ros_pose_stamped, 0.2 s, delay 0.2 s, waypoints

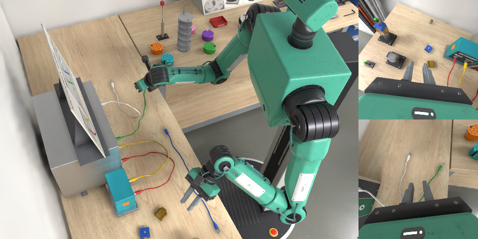R 554 -317 121, 35 -53 -77, -84 -54 -1, 25. L 452 310 176, 55 31 -78, 49 -87 0, 25. Base. Camera 611 824 1327, -13 -60 -79, -99 17 4
right_pose: {position: {x: 0.5543, y: -0.3167, z: 0.1209}, orientation: {x: 0.826, y: -0.452, z: 0.300, w: 0.157}}
right_gripper: {position: 0.0245}
left_pose: {position: {x: 0.4522, y: 0.3102, z: 0.1757}, orientation: {x: -0.913, y: -0.236, z: -0.322, w: 0.085}}
left_gripper: {position: 0.0252}
base: {forward: 0.0000, left: 0.0000, turn_left: 0.000}

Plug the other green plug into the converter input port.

right_pose: {position: {x: 0.5445, y: -0.3508, z: 0.1090}, orientation: {x: 0.786, y: -0.518, z: 0.285, w: 0.181}}
left_pose: {position: {x: 0.4519, y: 0.3105, z: 0.1756}, orientation: {x: -0.913, y: -0.236, z: -0.322, w: 0.085}}
base: {forward: -0.0003, left: 0.0003, turn_left: 0.000}
